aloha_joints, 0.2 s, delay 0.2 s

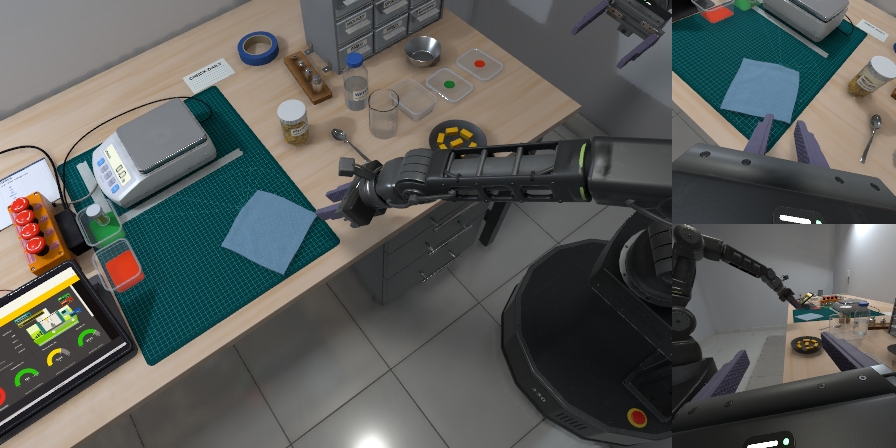R joints 44 28 35 107 48 76 47, 466 -66 916, -6 99 -10, 99 7 13, 110. L joints 51 6 12 100 -13 20 172, 520 610 857, 59 33 -74, 49 -87 0, 34. Torso joints 365. Camera 84 824 1622, 44 -23 -87, -57 -82 -7
[0.897, 0.107, 0.210, 1.753, -0.220, 0.343, 3.002, 0.31, 0.768, 0.494, 0.619, 1.872, 0.833, 1.320, 0.820, 1.00, 0.365]

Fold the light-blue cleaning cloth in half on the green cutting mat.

[0.471, 0.339, -0.230, 1.501, -0.125, 0.395, 3.013, 0.31, 0.768, 0.494, 0.619, 1.872, 0.832, 1.321, 0.821, 1.00, 0.365]
